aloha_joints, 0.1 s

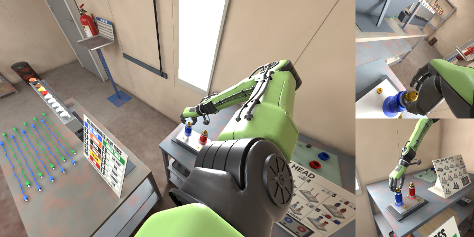R joints -52 88 91 3 71, 363 -509 987, 5 -11 -99, 96 28 2, 33, tips 15 23 124, 24 70 126, 6 71 126, -10 41 66. Torso joints 890. Base. Head -52 50. Camera 97 -61 1641, 39 -51 -77, -79 -61 0
[-0.902, 1.542, 1.595, 0.060, 1.246, 0.34, 0.015, 0.023, 0.124, 0.024, 0.070, 0.126, 0.006, 0.071, 0.126, -0.010, 0.041, 0.066, 0.890, 0.000, 0.000, 0.000, -0.909, 0.873]

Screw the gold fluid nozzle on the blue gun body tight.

[-0.901, 1.540, 1.592, 0.064, 1.246, 0.32, 0.015, 0.025, 0.124, 0.024, 0.069, 0.126, 0.006, 0.069, 0.126, -0.010, 0.041, 0.066, 0.890, 0.000, 0.000, 0.000, -0.909, 0.873]
